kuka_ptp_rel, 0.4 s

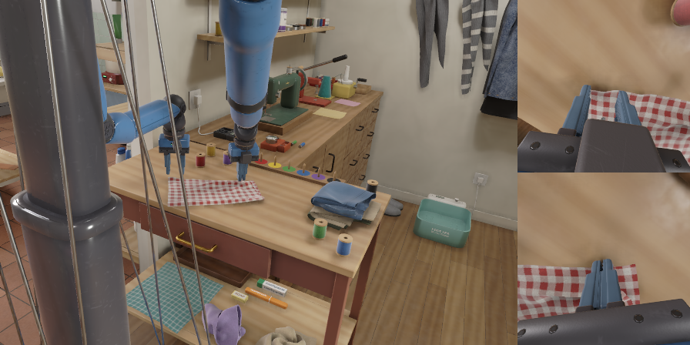R joints -28 39 31 2 -62 163, 584 57 839, 10 10 -99, 70 -72 0, 2. L joints 3 1 92 -2 -89 31, 461 242 860, 7 4 -100, 55 -83 0, 36. Torso joints 799. Base. Camera -492 -530 1419, 82 40 -42, 46 -88 7

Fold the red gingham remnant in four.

R: PTP_REL {A1 0.05, A2 0.33, A3 -0.70, A4 0.04, A5 0.34, A6 -0.07}
R: GRIP(3.1)
L: PTP_REL {A1 -0.32, A2 1.07, A3 -4.50, A4 -0.10, A5 2.90, A6 0.61}
